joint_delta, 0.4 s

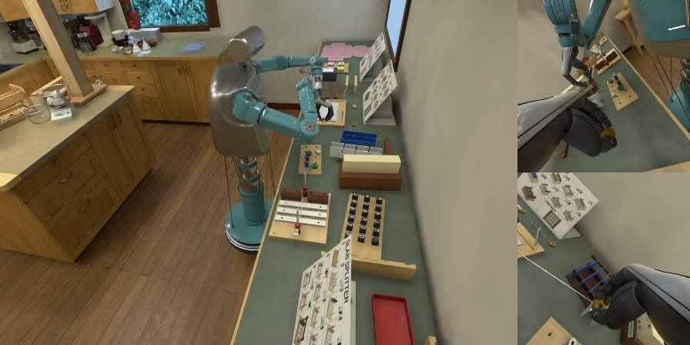R joints 69 18 -65 118 34 -115 81, 450 -50 1072, 0 1 -100, 99 -14 0, 16, tips 16 31 124, 22 61 125, 4 63 125. L joints 75 51 -64 102 104 -74 -42, 446 176 1071, 0 0 -100, -3 100 0, 16, tips 15 -30 124, 21 -60 124, 4 -62 125. Torso joints 372. Base. Camera 149 -1474 1893, -4 77 -63, 100 -2 -9

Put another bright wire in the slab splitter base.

R500500500501500499500485t500518494i499489496m500492497 L500501500501500500500485t500482494i499510496m501511495 B471386468
